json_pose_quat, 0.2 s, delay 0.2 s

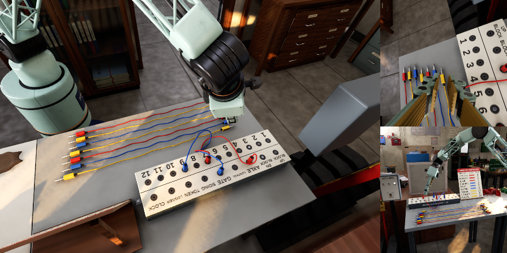R 696 -626 175, 43 24 -87, -30 -87 -39, 19. Base. Camera 361 -997 700, 27 56 -79, 93 -38 5
{"arm": {"position": [0.696, -0.626, 0.175], "rotation": [0.166, -0.948, 0.192, -0.193], "gripper": 0.019}, "base": [0.000, 0.000, 0.000]}

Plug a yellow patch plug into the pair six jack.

{"arm": {"position": [0.699, -0.612, 0.143], "rotation": [0.180, -0.924, 0.102, -0.322]}}
